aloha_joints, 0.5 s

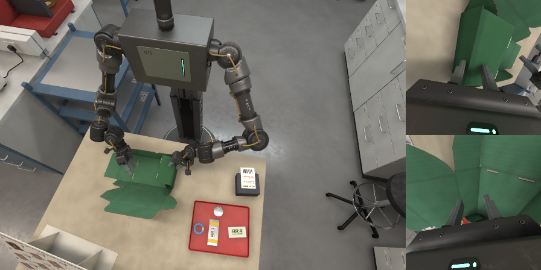R joints 15 19 -16 110 -72 -58 -10, 502 -153 974, 50 33 -80, -78 -23 -58, 46. L joints 44 33 -74 108 -49 -32 -40, 433 60 950, 20 -53 -83, 4 -84 54, 36. Torso joints 935. Base. Camera 755 279 2036, -44 -8 -89, -19 98 0
[0.761, 0.569, -1.292, 1.885, -0.861, -0.561, -0.690, 0.33, 0.254, 0.333, -0.286, 1.915, -1.264, -1.013, -0.173, 0.42, 0.935, 0.000, 0.000, 0.000]

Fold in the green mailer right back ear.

[0.761, 0.560, -1.298, 1.872, -0.867, -0.570, -0.691, 0.32, 0.529, 0.486, -0.415, 1.602, -1.449, -0.656, 0.067, 0.42, 0.934, 0.000, 0.000, 0.000]
